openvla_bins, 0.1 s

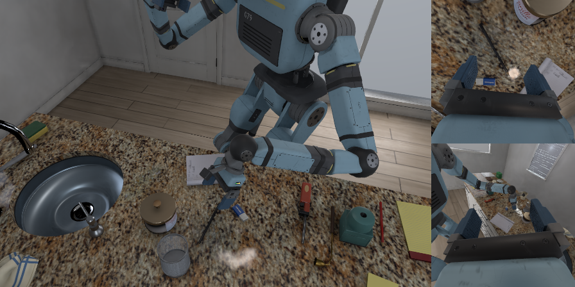R -140 -476 1002, 60 60 -53, -72 12 -68, 94. L 2 148 886, -42 79 45, -47 -61 64, 90. Camera 834, 0 -72 -69

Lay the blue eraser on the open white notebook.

128 128 128 128 128 128 255 145 131 134 129 127 125 243
